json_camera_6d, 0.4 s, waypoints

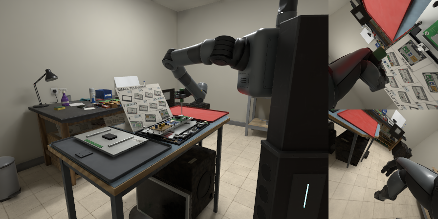R 986 -79 1151, 1 98 22, -53 -18 83, 63, tips 16 7 123, 27 86 125, 6 86 125, -16 86 121. L 61 -89 1291, -98 18 -5, 6 3 -100, 0, tips 23 -35 95, 24 -40 69, 6 -38 65, -13 -37 59. Base. Camera 370, -1 -98 -22
{"right": {"position": [0.986, -0.079, 1.151], "rotation": [-0.845, 0.128, -0.519, -0.535, -0.177, 0.826], "gripper": 0.063, "thumb": [0.016, 0.007, 0.123], "index": [0.027, 0.086, 0.125], "middle": [0.006, 0.086, 0.125], "ring": [-0.016, 0.086, 0.121]}, "left": {"position": [0.061, -0.089, 1.291], "rotation": [0.182, 0.983, 0.040, 0.055, 0.030, -0.998], "gripper": 0.000, "thumb": [0.023, -0.035, 0.095], "index": [0.024, -0.040, 0.069], "middle": [0.006, -0.038, 0.065], "ring": [-0.013, -0.037, 0.059]}, "base": [0.000, 0.000, 0.000]}

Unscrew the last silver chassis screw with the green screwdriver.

{"right": {"position": [0.986, -0.079, 1.151], "rotation": [-0.845, 0.128, -0.519, -0.535, -0.177, 0.826], "gripper": 0.062, "thumb": [0.017, 0.008, 0.123], "index": [0.027, 0.085, 0.125], "middle": [0.006, 0.087, 0.125], "ring": [-0.016, 0.086, 0.121]}, "left": {"position": [0.065, -0.084, 1.265], "rotation": [0.229, 0.967, 0.112, 0.420, 0.006, -0.908], "gripper": 0.000, "thumb": [0.023, -0.036, 0.094], "index": [0.024, -0.041, 0.066], "middle": [0.006, -0.040, 0.060], "ring": [-0.013, -0.038, 0.058]}, "base": [0.000, 0.000, 0.000]}
